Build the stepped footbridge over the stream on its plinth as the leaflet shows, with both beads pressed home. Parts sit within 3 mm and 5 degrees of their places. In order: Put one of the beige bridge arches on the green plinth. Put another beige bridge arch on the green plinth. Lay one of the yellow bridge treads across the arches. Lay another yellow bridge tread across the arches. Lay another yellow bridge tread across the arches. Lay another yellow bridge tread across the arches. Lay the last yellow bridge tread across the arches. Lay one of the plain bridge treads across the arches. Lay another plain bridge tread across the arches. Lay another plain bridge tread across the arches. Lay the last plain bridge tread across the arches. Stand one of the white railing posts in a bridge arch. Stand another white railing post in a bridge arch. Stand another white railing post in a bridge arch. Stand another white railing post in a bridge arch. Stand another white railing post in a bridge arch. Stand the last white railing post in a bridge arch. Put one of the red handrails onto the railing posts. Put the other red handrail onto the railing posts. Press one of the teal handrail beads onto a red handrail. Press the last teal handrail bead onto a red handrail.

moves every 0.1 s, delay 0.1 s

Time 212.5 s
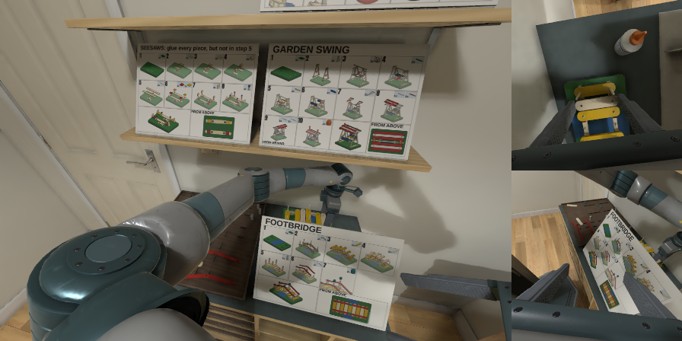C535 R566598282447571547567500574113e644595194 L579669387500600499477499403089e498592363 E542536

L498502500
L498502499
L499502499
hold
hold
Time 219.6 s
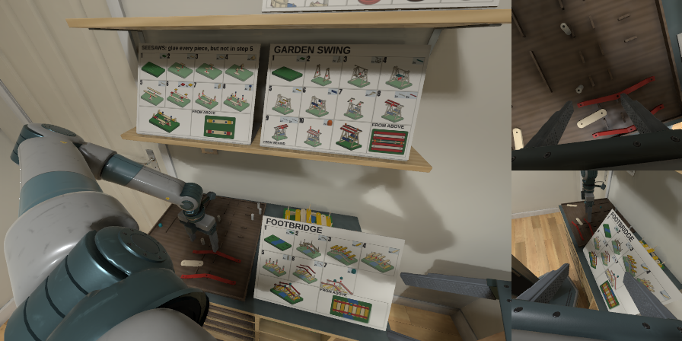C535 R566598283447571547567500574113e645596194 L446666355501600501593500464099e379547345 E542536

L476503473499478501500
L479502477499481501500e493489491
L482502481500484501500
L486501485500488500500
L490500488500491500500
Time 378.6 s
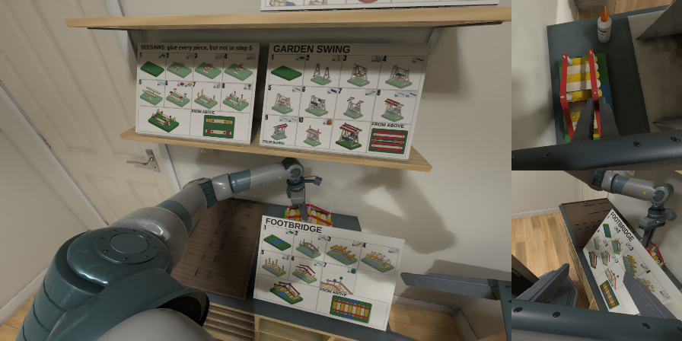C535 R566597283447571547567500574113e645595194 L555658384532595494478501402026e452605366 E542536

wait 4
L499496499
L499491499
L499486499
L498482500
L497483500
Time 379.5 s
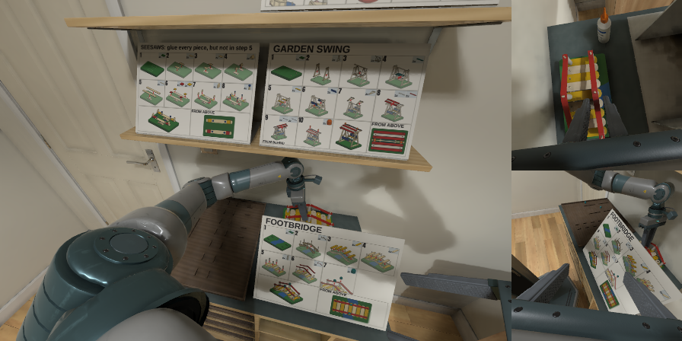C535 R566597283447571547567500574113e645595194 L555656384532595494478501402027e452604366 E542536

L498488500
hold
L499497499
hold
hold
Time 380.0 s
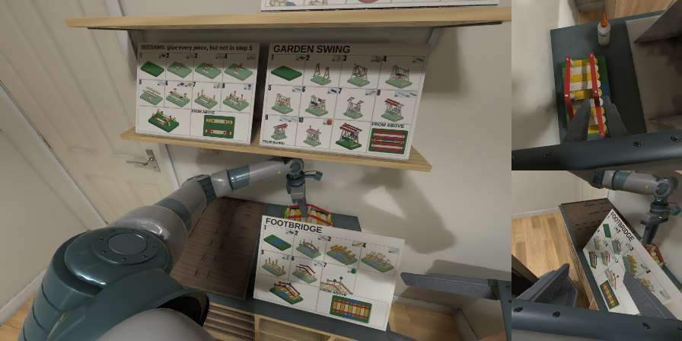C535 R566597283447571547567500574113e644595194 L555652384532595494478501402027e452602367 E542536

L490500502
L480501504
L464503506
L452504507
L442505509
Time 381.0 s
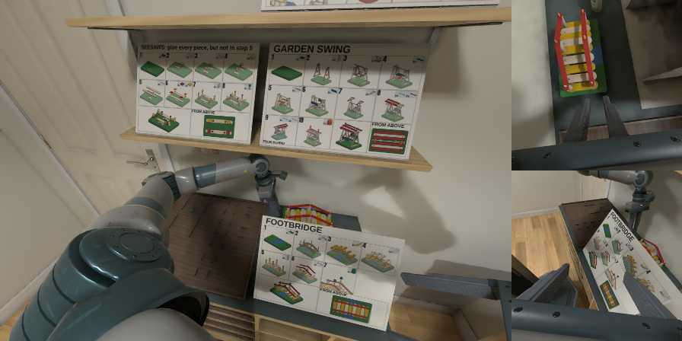C535 R566597283447571547567500574113e645595194 L522656389533594493478501402027e423596364 E542536

L432511507499499498500
L433511507
L433511508
L432510509
L432510511
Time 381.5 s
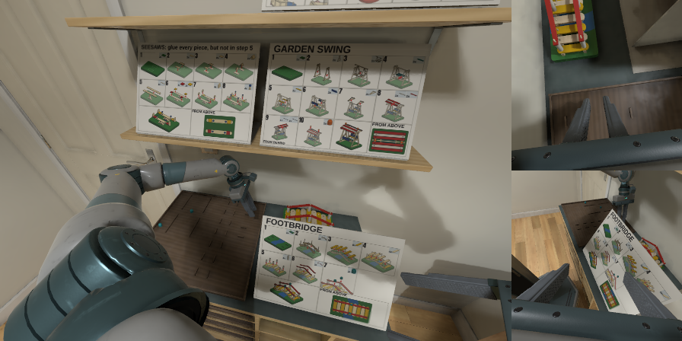C535 R566597283447571547567500574113e645595194 L492661393535593493479500402027e397581355 E542536

L431510513
L433511514
L433512514
L433510513
L433508514
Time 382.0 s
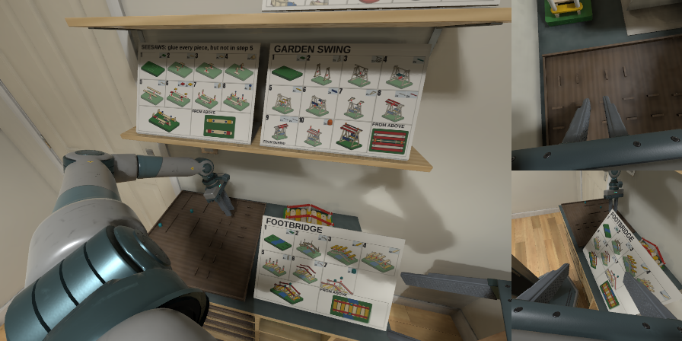C535 R566597283447571547567500574113e645595194 L465666399535593492479500402027e387566351 E542536

L433506516
L433505517
L432504517
L433502516
L439501514
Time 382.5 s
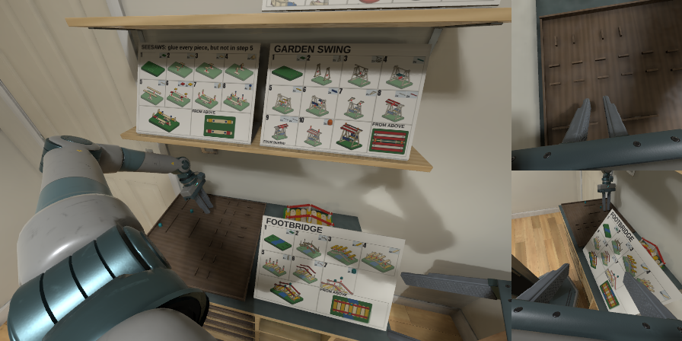C535 R566597283447571547567500574113e645595194 L441669406535593492479500402027e384558349 E542536

L448501511
L459501509
L468501507
L476501505
L482500504
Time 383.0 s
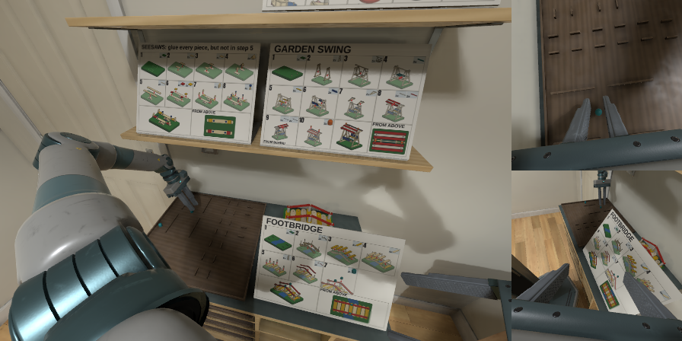C535 R566597283447571547567500574113e645595194 L423670411535593492479500402027e383556349 E542536

L489500502
hold
hold
hold
L499506498
L499512497
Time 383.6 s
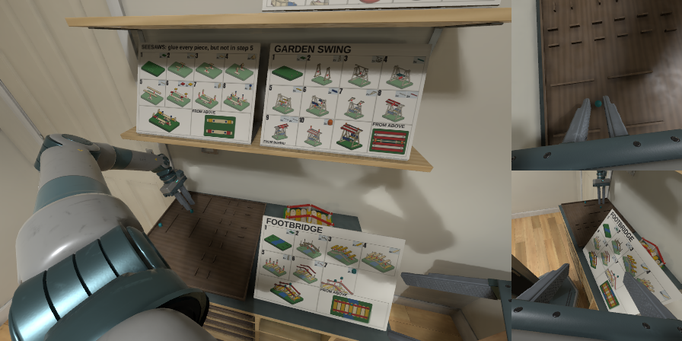C535 R566597283447571547567500574113e645595194 L419670412535593492479500402027e383557349 E542536

L498516497
L498515498
L499511499
L500509499
L500506499500500500500
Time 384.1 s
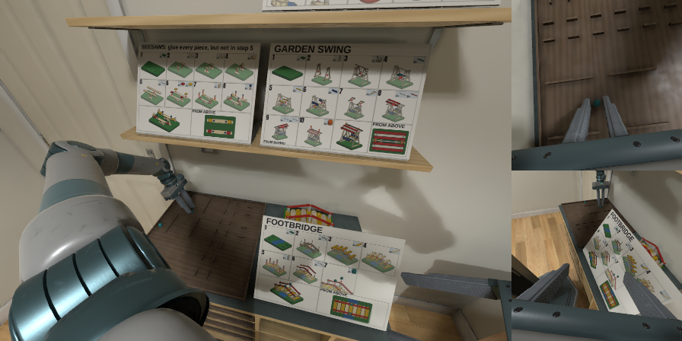C535 R566597283447571547567500574113e645595194 L418676412535593492479500402027e384562349 E542536

L500504499
hold
L500501499
hold
hold
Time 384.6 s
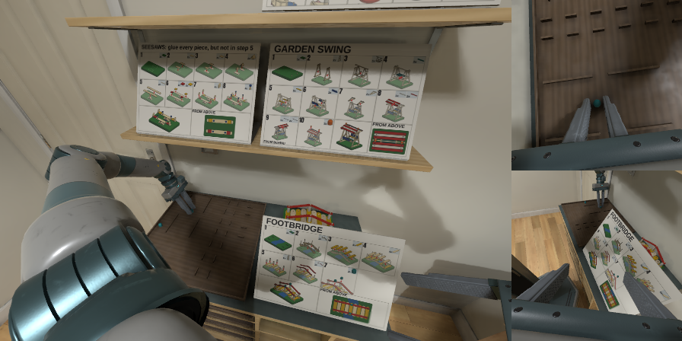C535 R566597283447571547567500574113e645595194 L418678412535593492479500402027e384565349 E542536

hold
L501499498500500500496
L502499497
hold
hold
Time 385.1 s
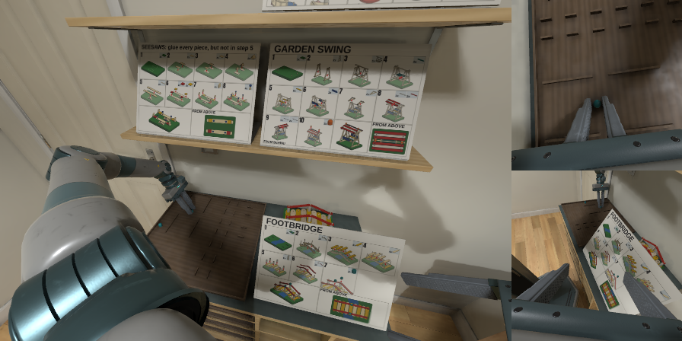C535 R566597283447571547567500574113e645595194 L419678412535593492479499402023e384565349 E542536

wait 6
L500498498500500500495
hold
hold
hold
hold
hold
L500499499501500500495
hold
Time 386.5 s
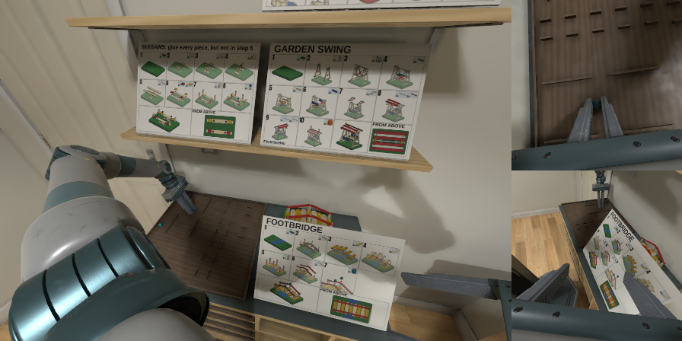C535 R566597283447571547567500574113e645595194 L419678411535593492479499402018e384564349 E542536

L500499498500500500495
hold
hold
hold
L502489498
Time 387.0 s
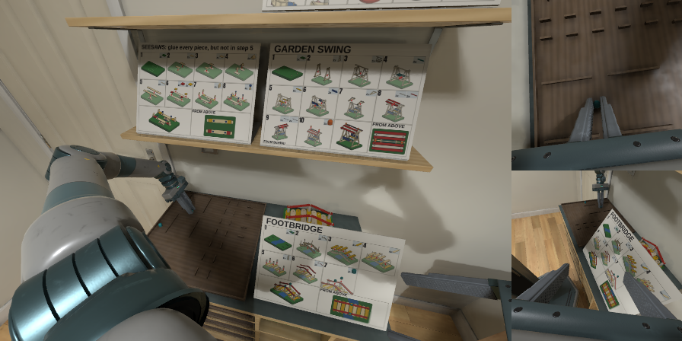C535 R566597283447571547567500574113e645595194 L419678411535593492479499402015e384564349 E542536

L506480497
L517473494
L530474490
L546479486
L556484483
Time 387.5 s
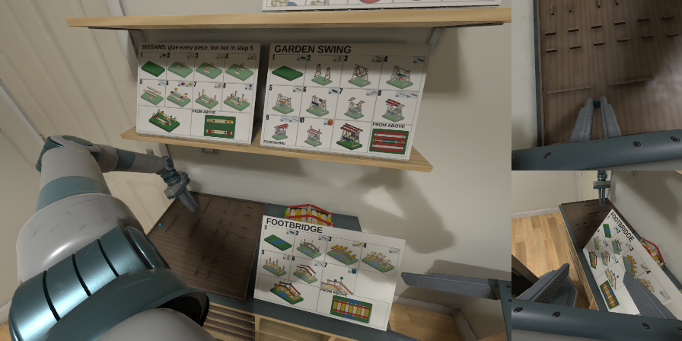C535 R567597283447571547567500574113e645595194 L425671410534594492479499402015e384558349 E542536

L562488481
L564489480
L565489481
L564489482
L565488486
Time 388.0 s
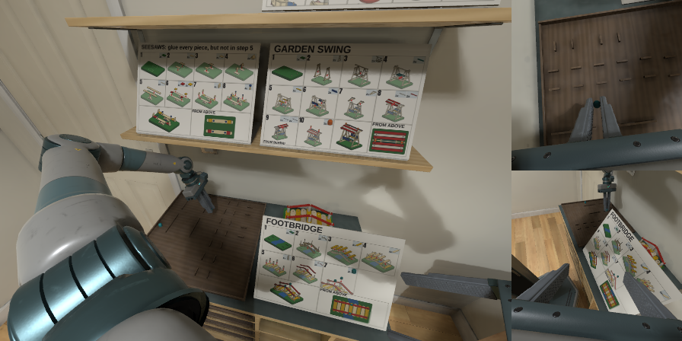C535 R566597283447571547567500574113e645595194 L452667402534594492479499402015e384559350 E542536

L564488488
L564488491500501500500
L564488492
L565488492
L565487492
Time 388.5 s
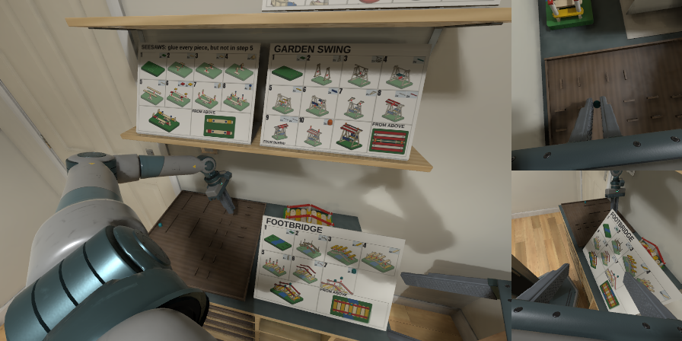C535 R566597283447571547567500574113e645595194 L478662398534594491478499402015e391574353 E542536

L565486491
L564486492
L564486494
L565486497
L565486501
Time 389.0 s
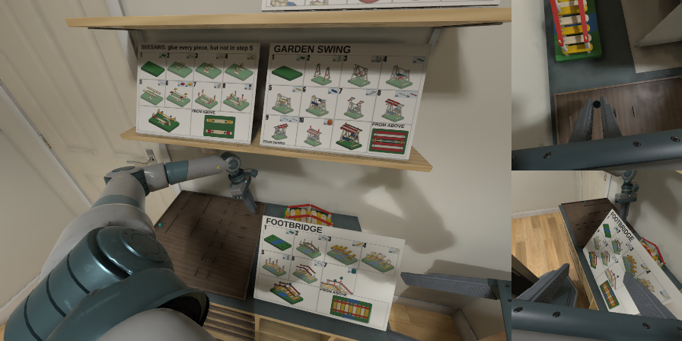C535 R566597283447571547567500574113e645595194 L501658395534594491478499402015e403587358 E542536

L565486504501501500500
L565486506
L565486506
L566487504
L565488502
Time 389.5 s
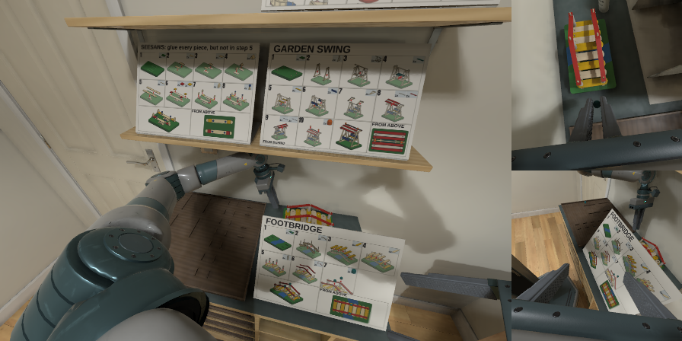C535 R566597283447571547567500574113e645595194 L530653398534594491477499403015e431598366 E542536

L562490501
L557492500
L550494500
L542496500
L533497500
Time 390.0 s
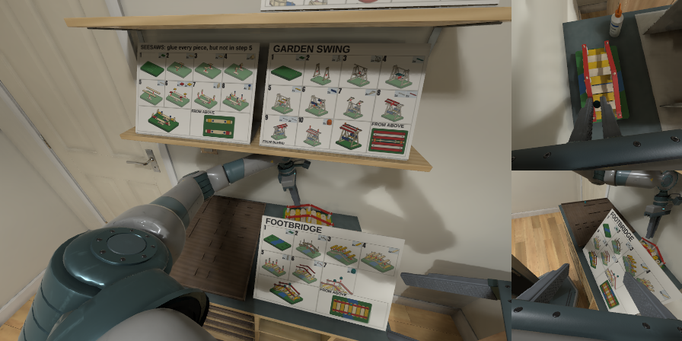C535 R566597282447571547567500574113e644595194 L550650398534594491477499403015e449599368 E542536

L525498499
L519498499
L514498499
L509499499
hold
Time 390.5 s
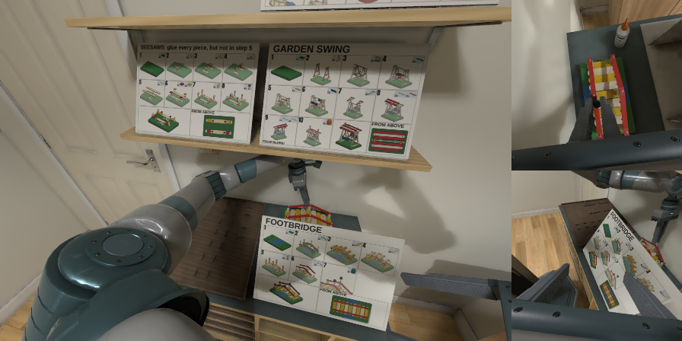C535 R566597282447571547567500574113e644595194 L560650398534594492477499403015e460599369 E542536

hold
hold
L499498499
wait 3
L499499499
hold
L498499500
hold
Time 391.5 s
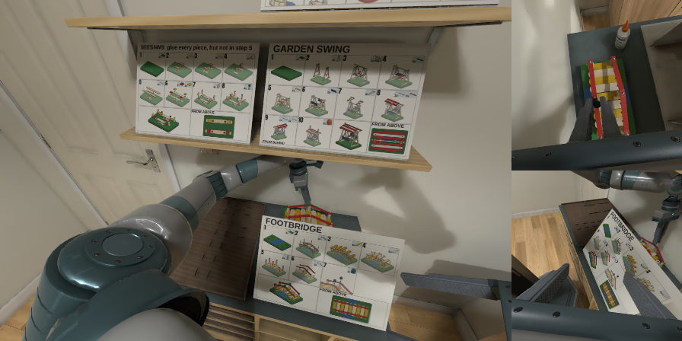C535 R566597282447571547567500574113e644595194 L561650398534594492477500403015e461599369 E542536

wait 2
L500499499
hold
L502499499
L504499499
L506499499
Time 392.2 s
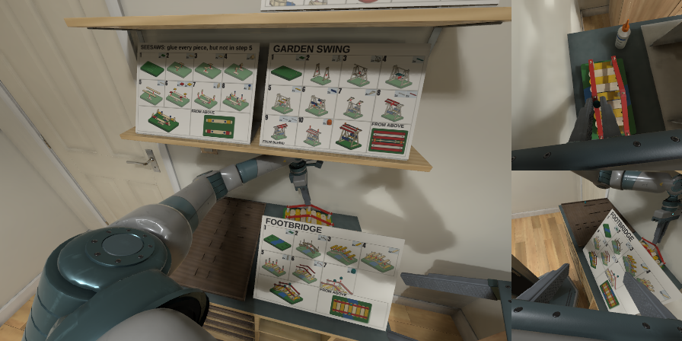C535 R566597282447571547567500574113e645595194 L561650398534594492477500403015e461599369 E542536

L508499499
L508500499
L507500499
L505500499
L503500499
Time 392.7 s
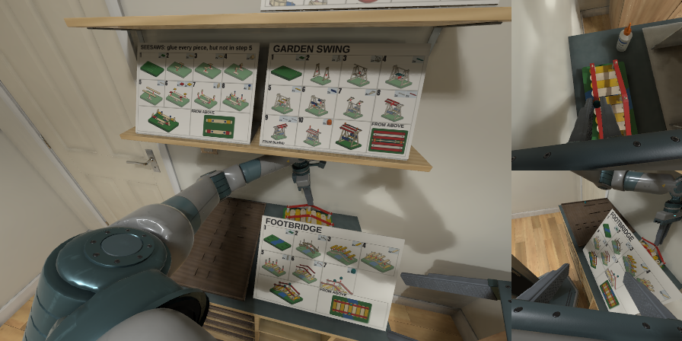C535 R566597282447571547567500574113e644595194 L564650398534594492477499403015e464599368 E542536

hold
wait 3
L499500499
L499501499
hold
L499501499
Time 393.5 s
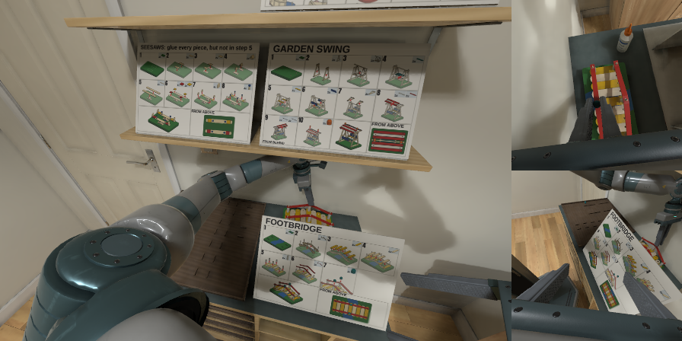C535 R566597282447571547567500574113e644595194 L564651398534594492477500403015e465599368 E542536

L499501499
L499501499
hold
L499500499
hold
hold
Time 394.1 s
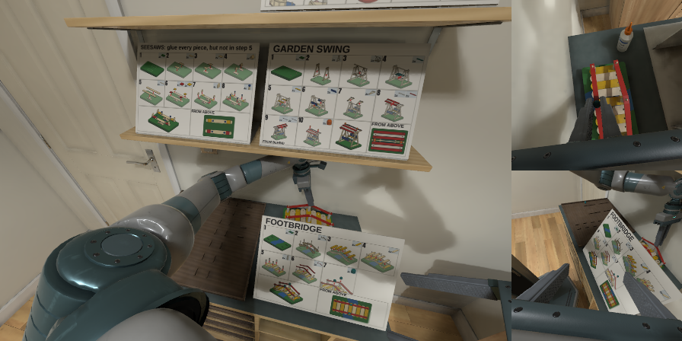C535 R566597282447571547567500574113e644595194 L564651398534594492477500403015e464600368 E542536

hold
L500500500500500500490
hold
L500501500
hold
L500501499
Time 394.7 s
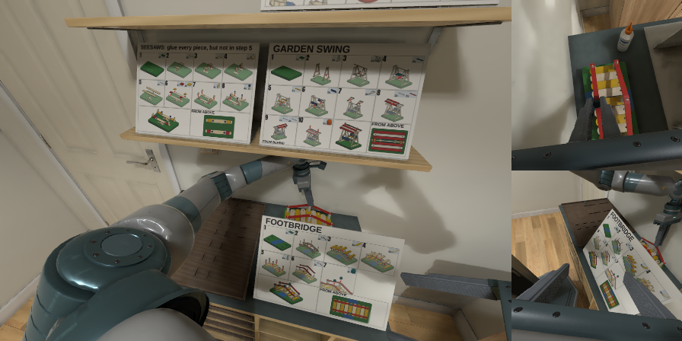C535 R566597282447571547567500574113e644595194 L564652399534594491477499403015e465600368 E542536

hold
L499501499
L499501499
L499501499
L500501499
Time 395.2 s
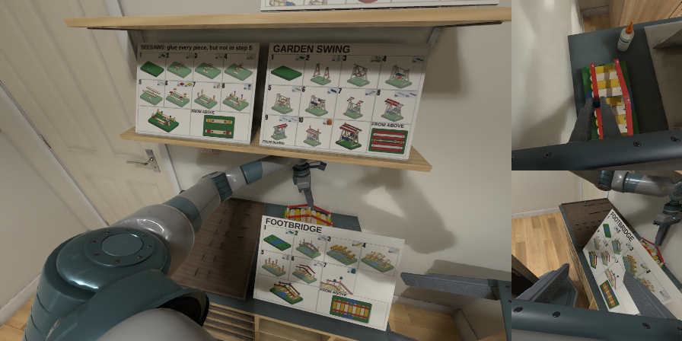C535 R566597282447571547567500574113e644595194 L564653399534594492477499403015e465600368 E542536

L500501499
L500501499
L500502499
L500503499
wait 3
L500504498
L500505498
L500506498
hold
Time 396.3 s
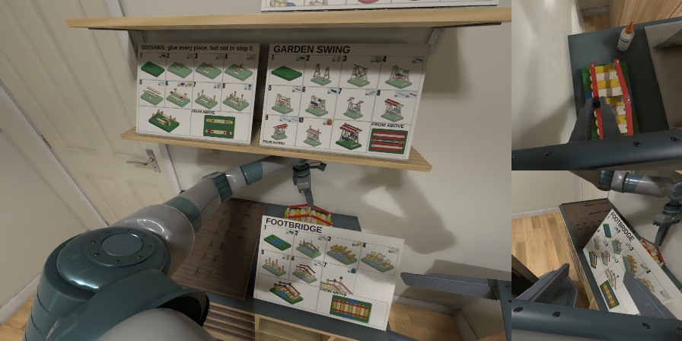C535 R566597283447571547567500574113e645595194 L565653399534594492477500403015e465600368 E542536

L501507498
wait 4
L500506498
L500504498
L499502498
L499501498
L499500498
L499499498
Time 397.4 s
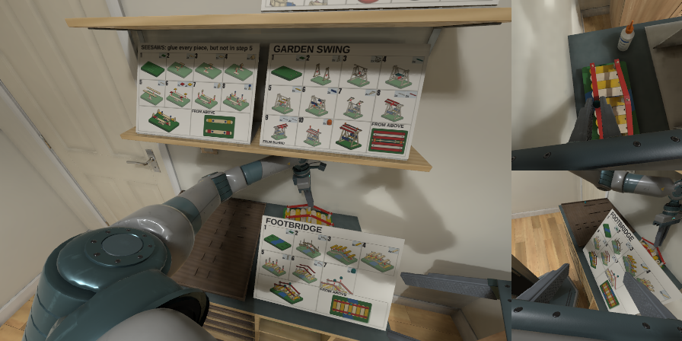C535 R566597283447571547567500574113e645595194 L565653399534594492477500403015e465600368 E542536

L499498498
L499497498
hold
hold
hold
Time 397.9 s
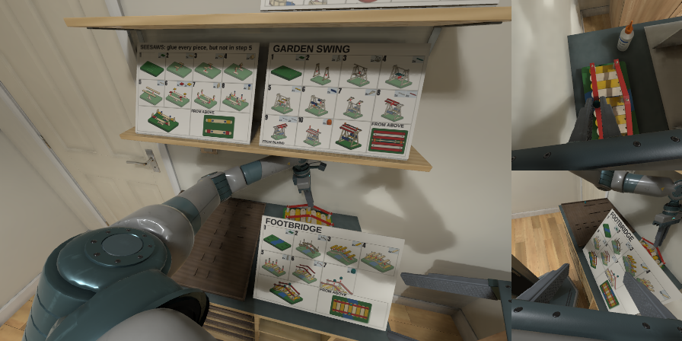C535 R566597282447571547567500574113e644595194 L564653398534594492477500403015e464600368 E542536

hold
L499498500
hold
L499497500
hold
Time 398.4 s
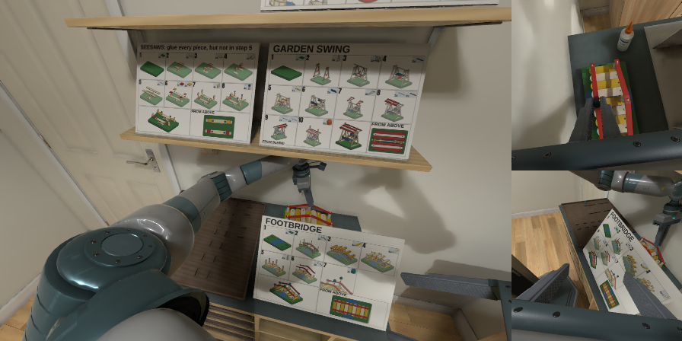C535 R566597282447571547567500574113e644595194 L564652398534594492477500403015e464600368 E542536

hold
hold
hold
L500499499
L500500499
L500501499
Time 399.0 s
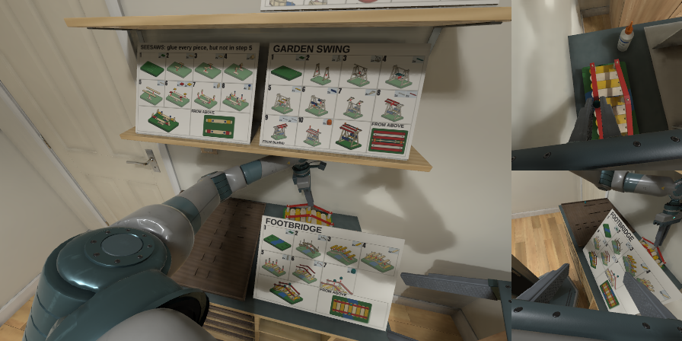C535 R566597282447571547567500574113e644595194 L564652398534594492477499403015e464600368 E542536

L499502499
L499502499
L499502498
L499502499
hold
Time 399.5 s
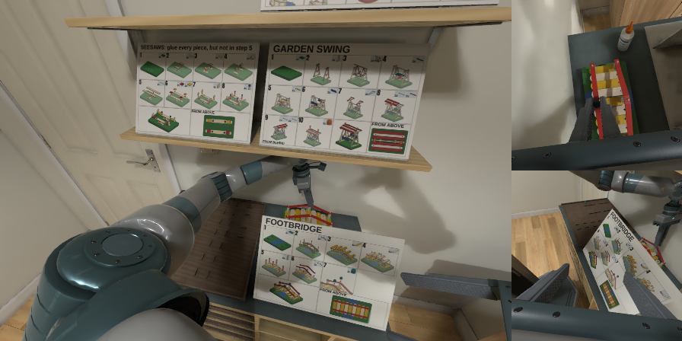C535 R566597282447571547567500574113e644595194 L565653398534594492477500403015e465600368 E542536

L499503499
hold
hold
L499501499
L499500499500500500515
L499500499500500500512
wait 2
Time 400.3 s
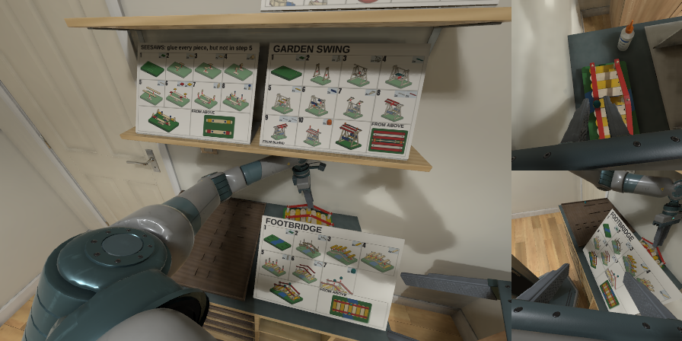C535 R566597283447571547567500574113e644595194 L564653398534593492477500403027e464600368 E542536

hold
hold
L499498499
L497495500
L494492500
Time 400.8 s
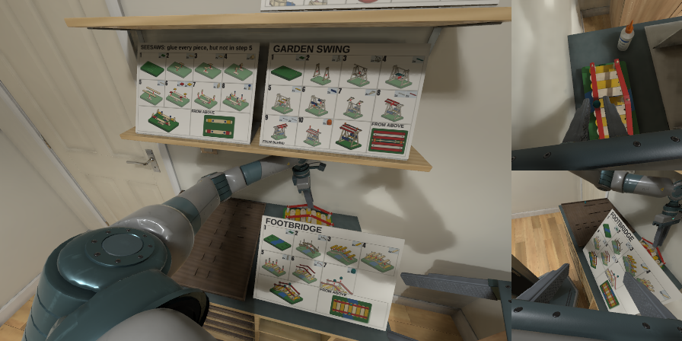C535 R566597282447571547567500574113e644595194 L564653398535593492477500403027e464600368 E542536

L486491502
L477492503
L467495502
L462497500
L469498498
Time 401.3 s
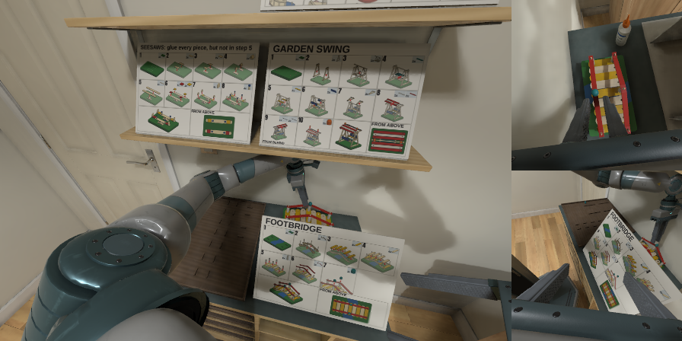C535 R566597282447571547567500574113e644595194 L555650400535593492477500403027e455599369 E542536

hold
hold
hold
hold
hold
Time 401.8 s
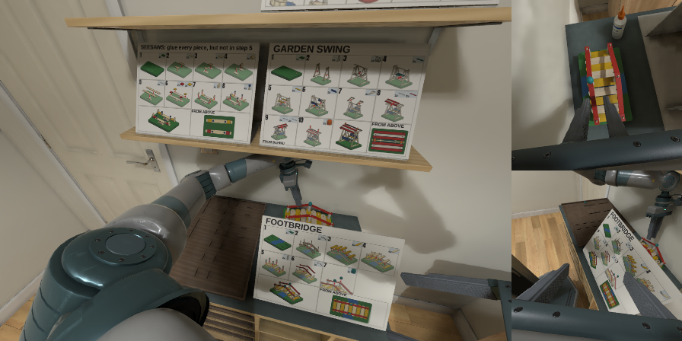C535 R566597283447571547567500574113e644595194 L551650399535593492477500403027e451599369 E542536

L490500498
L479501497
L464504496500499500500
L452506495
L441508493
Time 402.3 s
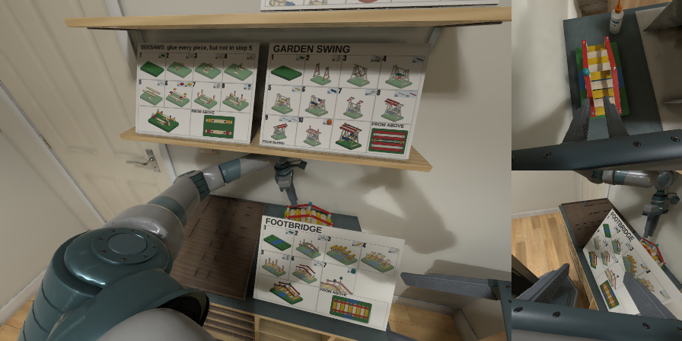C535 R566597282447571547567500574113e644595194 L544651399535593492478500402027e446599368 E542536

L434508491500499500500
L430509489
L430510487
L431511486
L432512484499500500500
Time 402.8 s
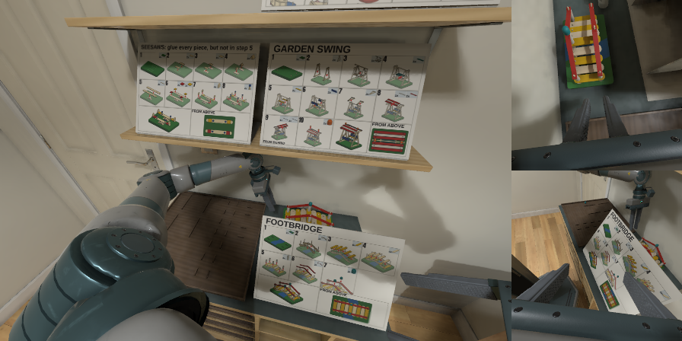C535 R566597283447571547567500574113e645595194 L518655395535593493479500402027e420595363 E542536

L432512486
L432512488
L432511490
L432509491
L431509492
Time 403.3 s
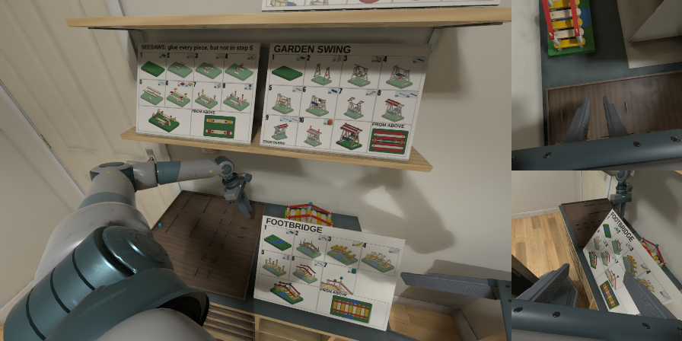C535 R566597283447571547567500574113e645595194 L488661391535593492479500402027e393577354 E542536

L430509493
L430509494
L429508495
L429508495
L429507495
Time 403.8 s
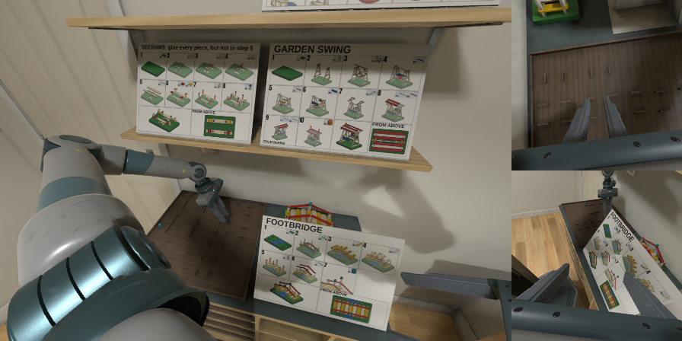C535 R566597283447571547567500574113e645595194 L462665389535593492479499402027e384558350 E542536

L430506495
L430505497
L429504498
L428503500
L428502501
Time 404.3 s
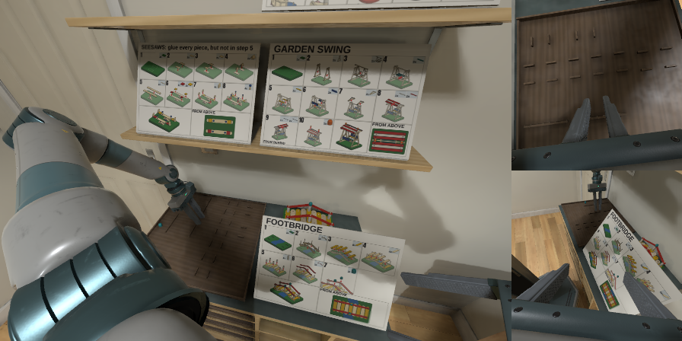C535 R566597283447571547567500574113e645595194 L434668388535593492479499402027e382541347 E542536

L428502501
L429502502
L430503503
L437502503
L447502502
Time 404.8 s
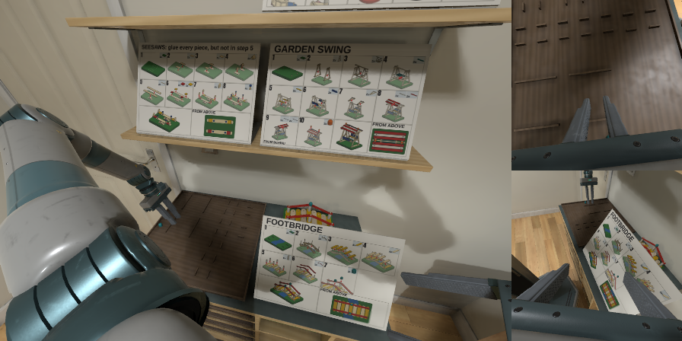C535 R567597283447571547567500574113e645595194 L403670390535593492479499402027e379539343 E542536

L458501500
L467500499
L475499499
L481499499
L488499499
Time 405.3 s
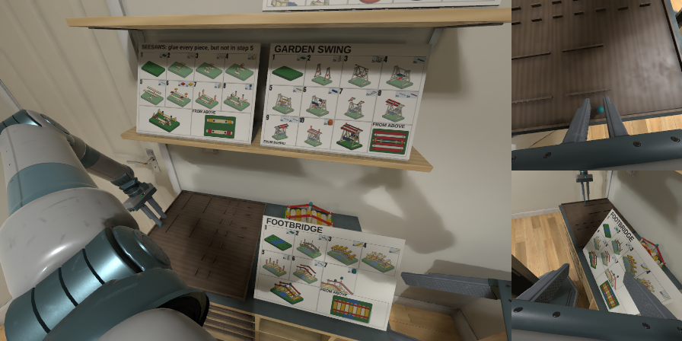C535 R567597283447571547567500574113e645595194 L390670391535593492479499402027e378541343 E542536

L494499499
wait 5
L500499498
hold
hold
L499506498
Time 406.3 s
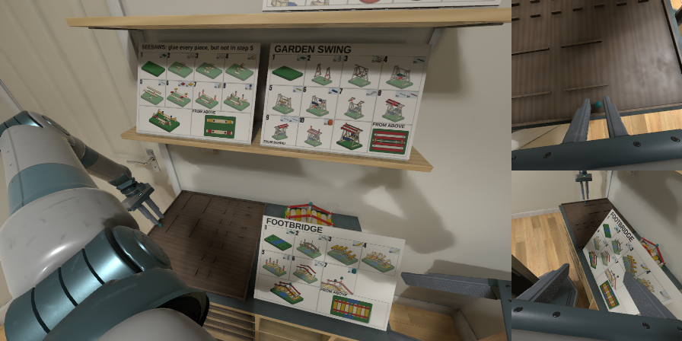C535 R567597283447571547567500574113e645595194 L388670391535593492479499402027e378542343 E542536

L499513497501500500500
L499517497
L500516498
L500513499
L500510499
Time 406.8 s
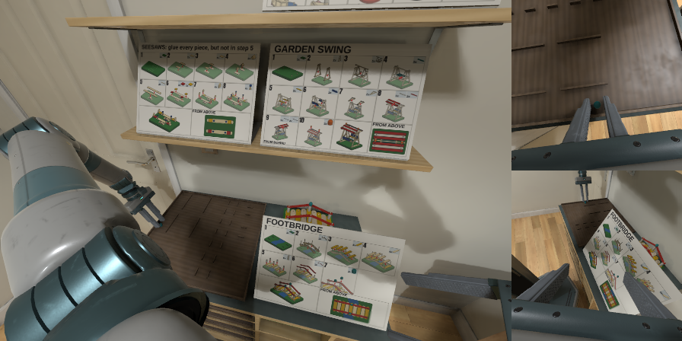C535 R567597283447571547567500574113e645595194 L388676390535593492479500402027e379545344 E542536

L500508499
L501506498
hold
hold
hold
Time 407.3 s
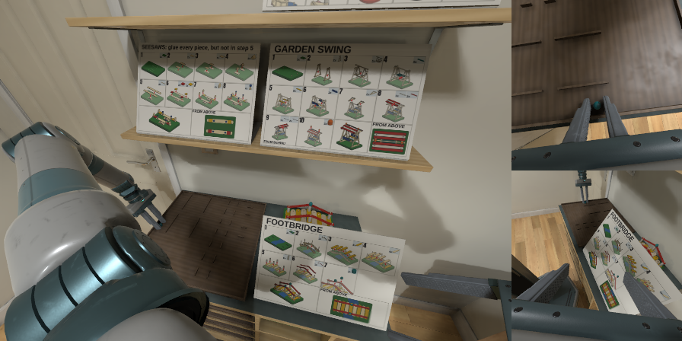C535 R567597283447571547567500574113e645595194 L388679390535593493479500402027e379548344 E542536

L500499499500500500495
hold
L500499499500500499495
hold
L500499499500500500495
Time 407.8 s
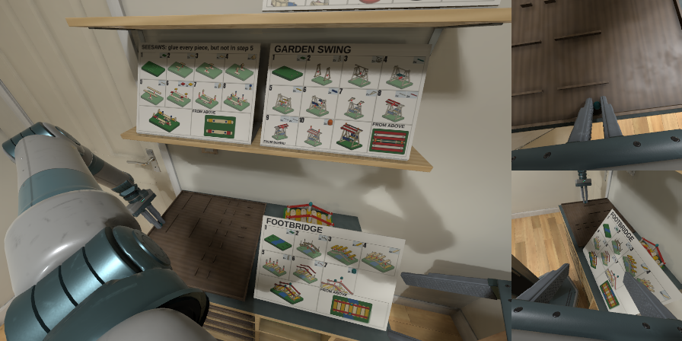C535 R567597283447571547567500574113e645595194 L388679390535593492479500402017e379549344 E542536

hold
hold
L500499499500500500495
hold
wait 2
L503490498
